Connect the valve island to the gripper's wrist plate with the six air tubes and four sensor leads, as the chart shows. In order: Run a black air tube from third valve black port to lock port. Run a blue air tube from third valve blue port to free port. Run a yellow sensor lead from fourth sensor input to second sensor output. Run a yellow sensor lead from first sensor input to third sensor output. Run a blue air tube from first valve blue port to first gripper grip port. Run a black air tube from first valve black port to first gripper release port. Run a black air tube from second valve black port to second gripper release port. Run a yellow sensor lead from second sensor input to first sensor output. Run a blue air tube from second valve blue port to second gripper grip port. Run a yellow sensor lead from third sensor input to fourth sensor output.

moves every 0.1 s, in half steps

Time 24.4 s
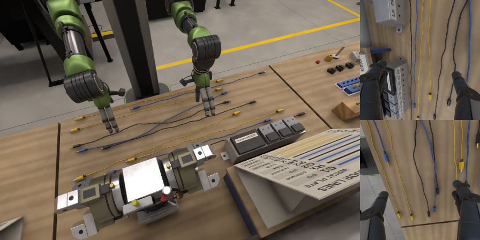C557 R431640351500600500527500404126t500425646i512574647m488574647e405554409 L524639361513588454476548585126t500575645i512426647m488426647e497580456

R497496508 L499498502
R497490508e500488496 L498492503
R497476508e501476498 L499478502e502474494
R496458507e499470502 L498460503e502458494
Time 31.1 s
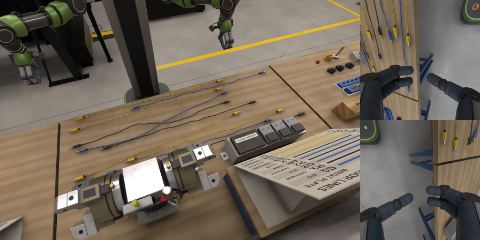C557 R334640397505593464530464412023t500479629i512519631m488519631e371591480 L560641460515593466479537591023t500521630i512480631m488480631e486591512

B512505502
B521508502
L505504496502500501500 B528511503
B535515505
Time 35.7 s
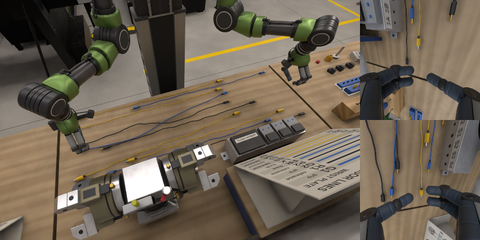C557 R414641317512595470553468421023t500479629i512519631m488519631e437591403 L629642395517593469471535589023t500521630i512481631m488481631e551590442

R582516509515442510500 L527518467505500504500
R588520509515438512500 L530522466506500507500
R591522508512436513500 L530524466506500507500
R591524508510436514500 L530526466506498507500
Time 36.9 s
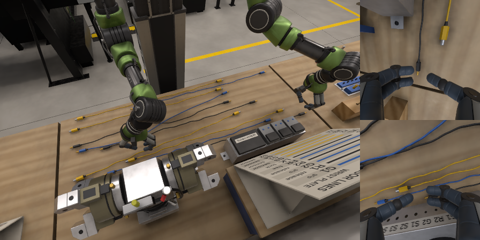C557 R462659321499600494598502518023t500479629i512519631m488519631e441591404 L645660376508597478468523592023t500521630i512481631m488481631e578580422

R555540508497460509500 L517538478
R532530506499476504500 L509526486502500501500
R518518504497486501500 L505514493
R506508502 L501506498
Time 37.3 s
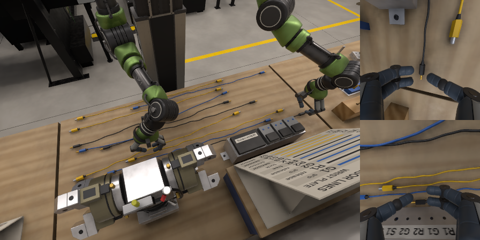C557 R468664322496600492594506533023t500479629i512519631m488519631e442591404 L648665373507598479468522592023t500521630i512481631m488481631e584575416

hold
hold
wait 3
L496496500
R497498503
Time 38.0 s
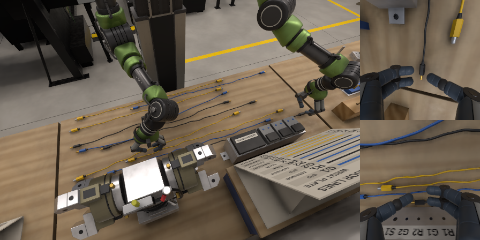C557 R468664322497600492594506533023t500479629i512519631m488519631e442591404 L648665373507598479468522592023t500521630i512481631m488481631e585574416

hold
hold
R497500501
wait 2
R496506475
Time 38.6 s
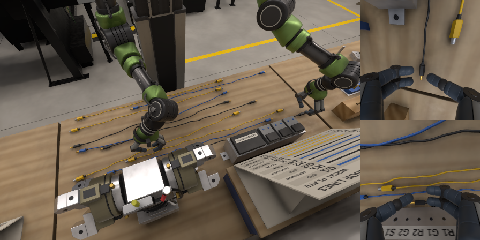C557 R468664322497600492594506533023t500479629i512519631m488519631e442591404 L647665373507598479468522592023t500521630i512481631m488481631e585575416

R495514449
R493524431
R493532433
R494532453
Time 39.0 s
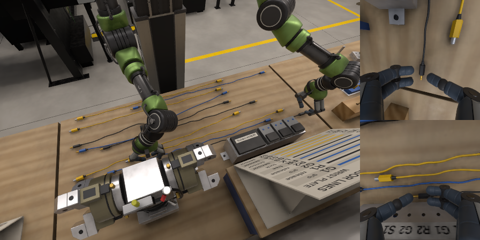C557 R468668312497600492594506533023t500479629i512519631m488519631e446590395 L647665373507598479468522592023t500521630i512481631m488481631e585575416

R496526475
R499518491
R497514501
R495508507
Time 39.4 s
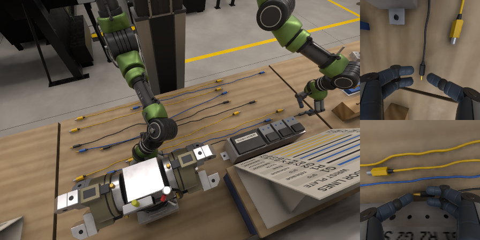C557 R468672309497600492594506533022t500479629i512519631m488518630e448589391 L647665373507598479468522592023t500521630i512481631m488481631e584575416

R493506514
R488506526
R485506535
R482504542
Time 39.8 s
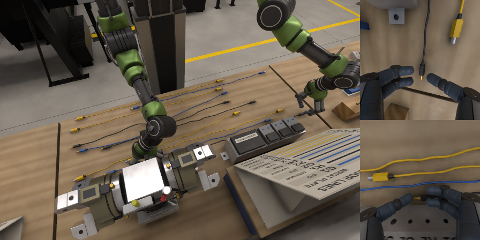C557 R467672312497600492594506533021t500479629i512519631m488517629e446589395 L648665373507598479468522592023t500521630i512481631m488481631e585575416

R483504541m500503503
R486502531m500504503
R492496521m500501500
R496488511503506499500
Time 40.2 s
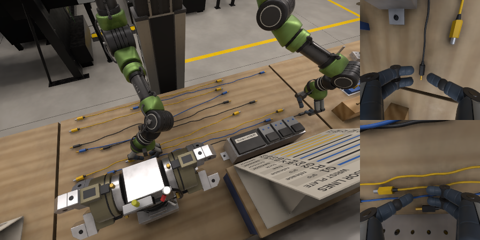C557 R464672317497600492594506533023t500479629i512519631m488520632e444590400 L647665373507598479468522592023t500521630i512481631m488481631e585575416

R500480506503516497500m500499499
R501478503504528495500
R501480503502536494500
R501484503503542493500
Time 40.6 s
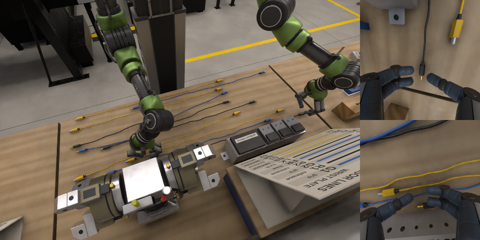C557 R465669318498600494598503520023t500479629i512519631m488519631e444590399 L647665373507598479468522592023t500521630i512481631m488481631e585575416

R503488503503544493500
R502492505503544493500
R503492503503544493500
R501494503501544492500
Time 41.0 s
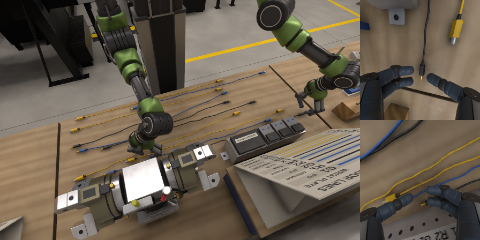C557 R466667319501600495600498493023t500479629i512519631m488519631e445590395 L647665373507598479468522592023t500521630i512481631m488481631e585575416

R500496504501544492500
R502496505501544492500
R502496505499544491500
R502496505499544491500
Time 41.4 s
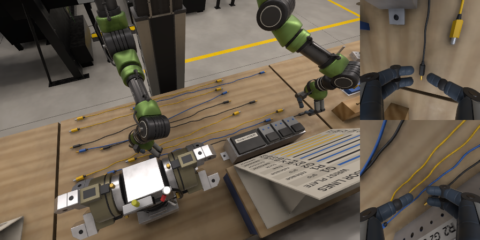C557 R466667319505600494594494466023t500479629i512519631m488519631e446589393 L647665373507598479468522592023t500521630i512481631m488481631e585575416

R502498507499544491500
R502498507499544491500
R502498507496546492500
R502500507496546492500
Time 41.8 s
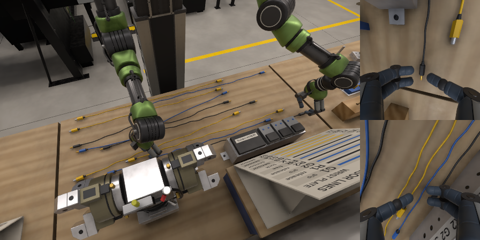C557 R467667320508599491581488442023t500479629i512519631m488519631e445589393 L647665373507598479468522592023t500521630i512481631m488481631e585575416

R502500505496544492500
R502500505496544492500
R503500503495544492500
R505502504494544493500
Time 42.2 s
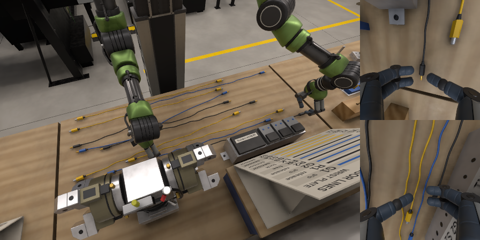C557 R468667321509599486562484423023t500479629i512519631m488519631e444590394 L647665373507598479468522592023t500521630i512481631m488481631e585575416

R506502502494542493500
R504504501496538494500
R501504503496532494500
R501504503497522497500
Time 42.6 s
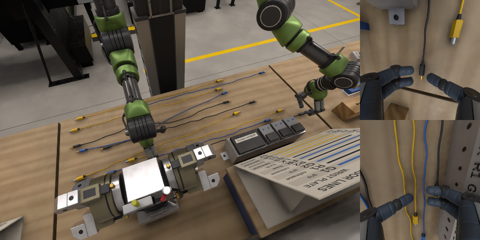C557 R469667320508598481541479411023t500479629i512519631m488519631e443590395 L647665373507598479468522592023t500521630i512481631m488481631e585575416

R499502502498512499500
R499502502498506499500
hold
R497500501
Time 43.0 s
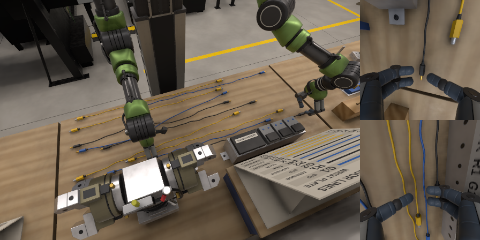C557 R469668321508598479535478409023t500479629i512519631m488519631e443590396 L647665373507598479468522592023t500521630i512481631m488481631e585575416

hold
hold
R499484504498500499500
R497468507494500498500
R495446513487500495500
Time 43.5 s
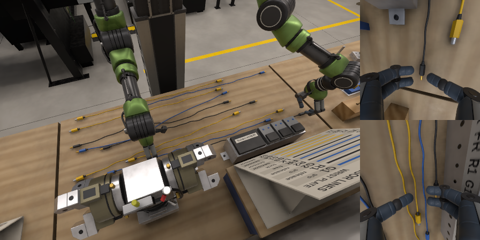C557 R469666321508597478535476409023t500479629i512519631m488519631e443590397 L647665373507598479468522592023t500521630i512481631m488481631e585575416

R491434518483500494500
R491434518483500494500
R493446514487500495500
R495468509
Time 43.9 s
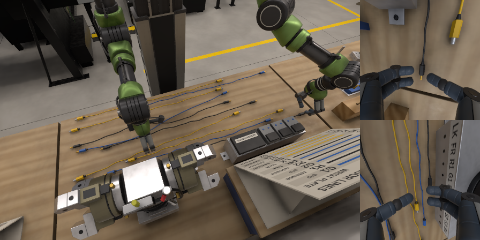C557 R468655323512594469534467412023t500479629i512519631m488519631e439591407 L647665373507598479468522592023t500521630i512481631m488481631e585575416

R497486503498500499500
R497496501
hold
hold
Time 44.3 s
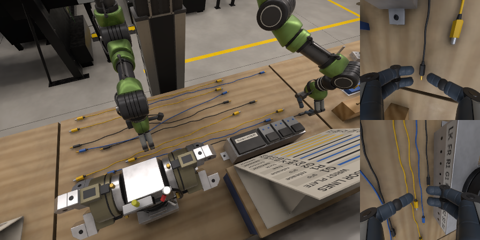C557 R468653324512594468534466412023t500479629i512519631m488519631e439591408 L647665373507598479468522592023t500521630i512481631m488481631e585575416

hold
hold
hold
R497500501500492500500
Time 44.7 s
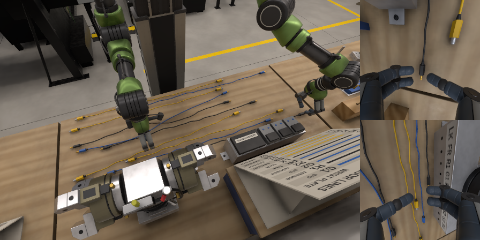C557 R468653324512594468534466412023t500479629i512519631m488519631e439591408 L647665373507598479468522592023t500521630i512481631m488481631e585575416

R497500501497482501500
R497502501497470501500
R497504501499462504500
R496504500502458507500
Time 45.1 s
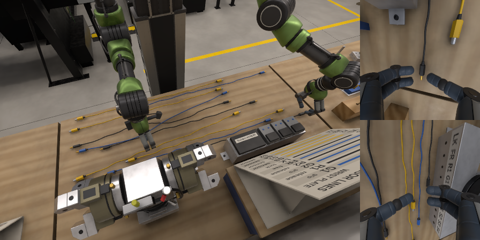C557 R468653324516594469547466419023t500479629i512519631m488519631e439591408 L647665373507598479468522592023t500521630i512481631m488481631e585575416

R496506500505456510500
R496506499507456511500
R498506499508456512500
R498506499508456512500
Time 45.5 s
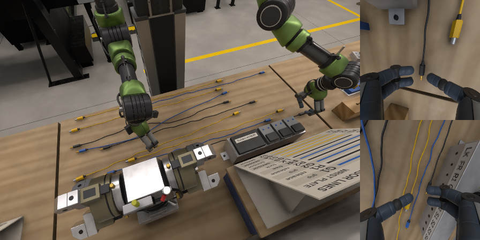C557 R468655324517596477569472434023t500479629i512519631m488519631e440591406 L647665373507598479468522592023t500521630i512481631m488481631e585575416

R497508501510458512500
R498508499512458515500
R498508499512458515500
R498510499510458514500
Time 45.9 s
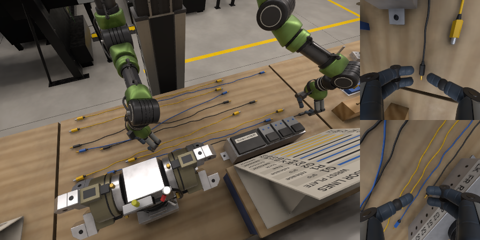C557 R468656324514598488587482453023t500479629i512519631m488519631e442591402 L647665373507598479468522592023t500521630i512481631m488481631e585575416

R496510499506458513500
R497510501504456512500
R497510501502456511500
R497512501500456511500
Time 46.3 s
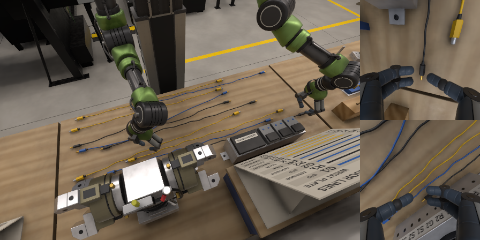C557 R467658323508599494597491477023t500479629i512519631m488519631e443590400 L647665373507598479468522592023t500521630i512481631m488481631e585575416

R497514501500456513500
R497514503498456512500
R497514501498456512500
R497516501496456511500
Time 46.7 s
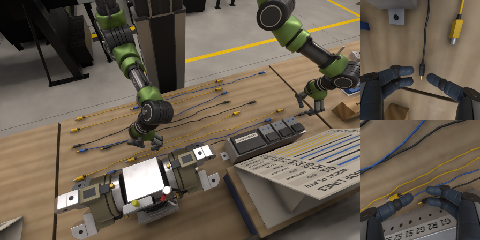C557 R467661324502600495600498504023t500479629i512519631m488519631e442591402 L647665373507598479468522592023t500521630i512481631m488481631e585575416

R497518501496456511500
R499518504497462509500
R497516503497468507500
R497512501496478505500
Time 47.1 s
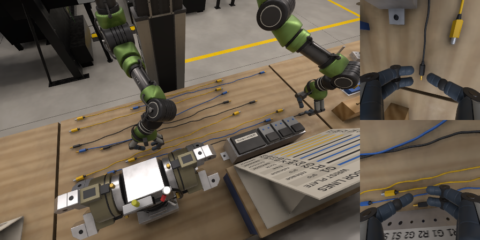C557 R467664324497600494596504528023t500479629i512519631m488519631e441591405 L647665373507598479468522592023t500521630i512481631m488481631e585575416

R498508499497486501500
hold
R497502501500498500500
hold
